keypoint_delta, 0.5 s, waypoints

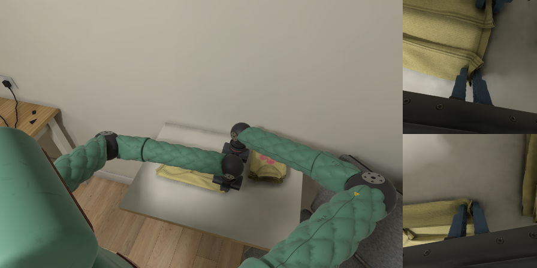R 91 1001 727, -18 98 -9, 95 15 -28, 13. L 57 1001 619, -9 98 18, 95 14 -29, 12. Base. Camera 1017, -3 73 68, 100 4 0

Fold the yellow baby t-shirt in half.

R503504499490495503481498506 L503503500482498505491495502 B500500500
